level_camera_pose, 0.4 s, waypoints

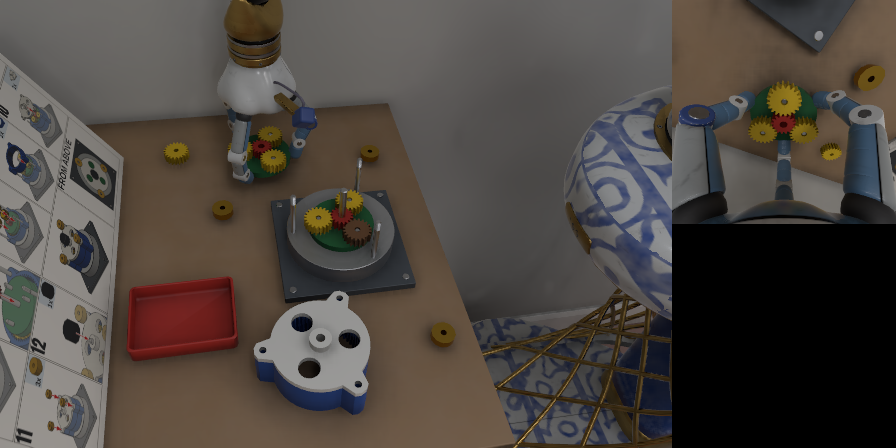R -72 539 593, 0 100 0, -98 0 -18, 70, tips 0 -44 146, 38 22 146, -36 21 146. Base. Camera 565, 4 75 66, 100 -5 0
R482635398500600500402500482070t500500500i500500500m500500500 B500500500

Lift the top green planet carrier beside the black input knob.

R482635398500600500402500482074t500499500i502501500m498502500
